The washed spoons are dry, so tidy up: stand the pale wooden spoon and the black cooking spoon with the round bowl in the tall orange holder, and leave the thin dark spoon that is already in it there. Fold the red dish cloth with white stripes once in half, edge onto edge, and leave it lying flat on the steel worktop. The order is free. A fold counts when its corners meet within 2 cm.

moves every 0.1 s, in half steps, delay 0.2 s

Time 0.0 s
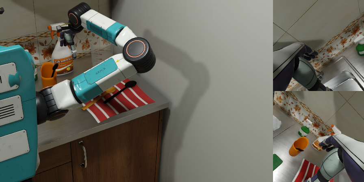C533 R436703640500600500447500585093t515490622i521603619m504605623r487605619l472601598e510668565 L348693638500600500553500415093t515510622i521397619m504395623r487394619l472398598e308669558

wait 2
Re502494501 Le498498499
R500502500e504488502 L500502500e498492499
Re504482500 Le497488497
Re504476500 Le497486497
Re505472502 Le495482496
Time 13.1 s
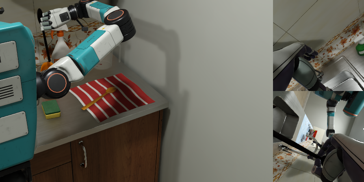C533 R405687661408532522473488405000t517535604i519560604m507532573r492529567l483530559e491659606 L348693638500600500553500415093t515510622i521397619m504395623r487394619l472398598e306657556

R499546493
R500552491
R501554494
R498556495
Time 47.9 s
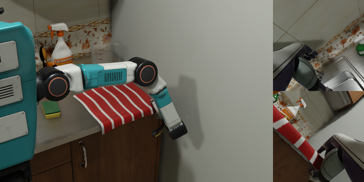C533 R529773638481559578467421552027t515515622i515578623m507536586r492531578l482532570e512695585 L348693638500600500553500415093t515510622i521397619m504395623r487394619l472398598e306656556

Rt500499500i500502500m499500501r499500500l501501500
R501498498t500505499i500496500m499500499r500500499l501500499
R502494496t500499501i500502500m500501502r500500501l500500502
R502492496t500499501i500506500
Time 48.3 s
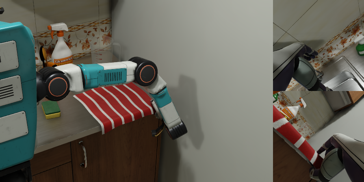C533 R530772638481559578467421552023t515518622i516577623m506536586r491531577l482532569e512695585 L348693639500600500553500415093t515510622i521397619m504395623r487394619l472398598e306656556

R502490496t500497500i500504499
R502490496i500498500
R502492495t500501500i499498500
R503492493t501511499i500494500m500499498r500500498l501500499
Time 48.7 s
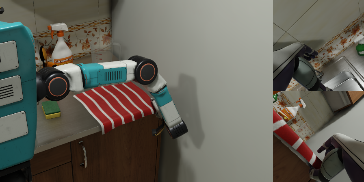C533 R530771637481559578467421552027t515516622i516579623m506536587r491531578l482532570e512693585 L348693639500600500553500415093t515510622i521397619m504395623r487394619l472398598e306656556

R505492489502500501500t500500501i500502500m500500499r500501500l501501500
R506492487504500502500t500501500i500499500
R505494489504500502500t499501500i499497500m500500501
R504492491504500502500t500504500i500493500
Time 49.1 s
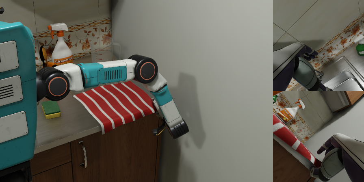C533 R531769635481558579468420551022t515519622i515578623m506536586r492532578l482532570e512693585 L348693638500600500553500415093t515510622i521397619m504395623r487394619l472398598e306656556

R504492491t500504500i500494500r500499500
R501494494t500504500i500493500
R497494501498500499500t500504500i500494500
R496492505495500496500t500504500i501494499
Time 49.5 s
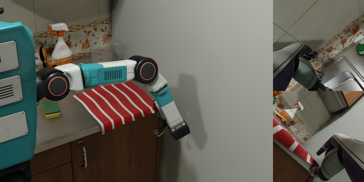C533 R532768634481557580469419550014t515524622i515570623m506536587r492531579l482533570e512693585 L348693638500600500553500415093t515510622i521397619m504395623r487394619l472398598e306656556

R493492506494500495500t500504500
R494492504491500496500t499505500i500497500
R497492503t500505500i500501501
R498492499t500505500
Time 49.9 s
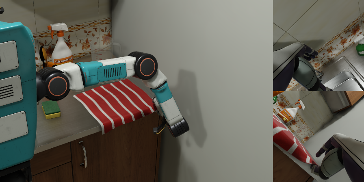C533 R531766635483561577466423554006t515529622i516564622m506536587r492531579l482533570e511688587 L348693638500600500553500415093t515510622i521397619m504395623r487394619l472398598e306656556

Ri500498500
Rt501508497i501492498m500500498r500500498l500500499
Rt501515494i502484496m500498496r500499496l501499496
Rt500501500i500499500m500501500r500500499l500500501
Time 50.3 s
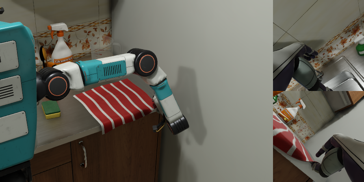C533 R530765635483562576466423555000t515534622i516561622m506536587r492531579l482533570e511686587 L348693638500600500553500415093t515510622i521397619m504395623r487394619l472398598e306656556

Rt499498502m500501502
Rt500507499i500498500m500501501l500500502
Rt502522491i503482493m500498496r500499496l501499497
Rt504529486i505473489l502499496
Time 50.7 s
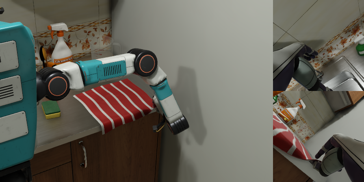C533 R530766635483562576466423555000t515539621i516558622m506536586r492531578l482532570e511686587 L348693639500600500553500415093t515510622i521397619m504395623r487394619l472398598e306656556

Rt504528486i505474488m500498496r500499496
Rt504532482i506469484m500498496r500499496l502500496
Rt505533481i507467483m500498496r500499496l501499496
Rt505533480i507467482m500498496r500499496l501499496
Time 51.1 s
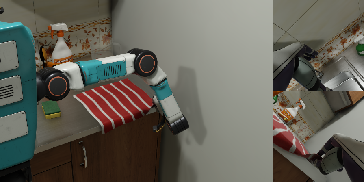C533 R530766635483562576466423554000t516543621i517557621m506536584r492530574l483531565e511686587 L348693639500600500553500415093t515510622i521397619m504395623r487394619l472398598e306656556

Rt505533480i507466482m501498496r500499496l501499496
Rm501498496r500499496
Rm501499496r500499496
Rm500499496r500499496l500501498
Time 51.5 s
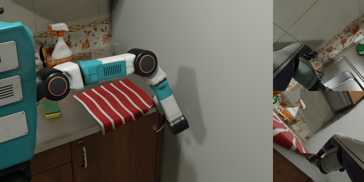C533 R530766635483562576466423555000t516544621i517557621m506536582r492529569l484530560e511686587 L348693639500600500553500415093t515510622i521397619m504395623r487394619l472398598e306656556

Rm500499496r500500496
Rm500499496
R499496502497500497500m500499496l500501499
R497488507488500492500t505533480m500499496r500501498
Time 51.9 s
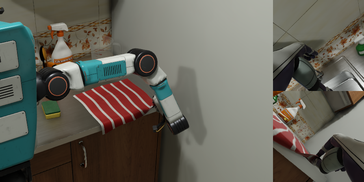C533 R530766635483562576466424555000t515545621i517557621m506536579r492528565l483531557e511686587 L348693638500600500553500415093t515510622i521397619m504395623r487394619l472398598e306656556

R492478514484500491500m501499496
R487468518484500491500m501499496r499500498
R485464524486500492500i507465481
R482460531484500491500m500499497
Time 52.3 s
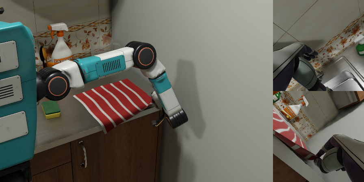C533 R529762637487570570462431562000t513546621i517557621m506536576r492529564l483531556e509676590 L348693638500600500553500415093t515510622i521397619m504395623r487394619l472398598e306656556

R476458538483498490500
R472458542481498489500m500498498
R471460544480500486500t508532480e457430522
R471460546480500486500m501498498e450432524
